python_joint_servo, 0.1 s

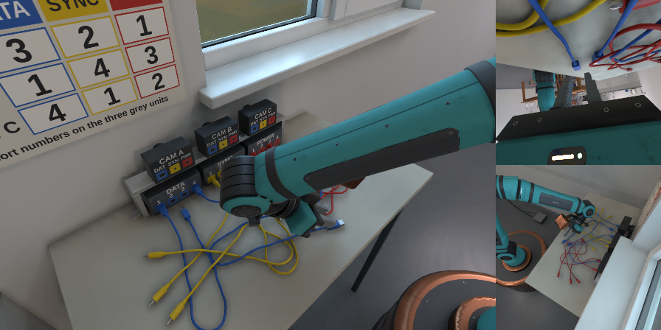R joints -57 12 111 -20 103 158, 397 383 46, -9 -76 -64, 99 -11 0, 24. Camera 131 655 506, 70 -26 -66, -37 -93 -3
arm.servo_j([-0.999, 0.212, 1.931, -0.355, 1.801, 2.751])
arm.gripper.move(0.024)

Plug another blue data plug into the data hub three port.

arm.servo_j([-0.997, 0.213, 1.935, -0.352, 1.809, 2.758])
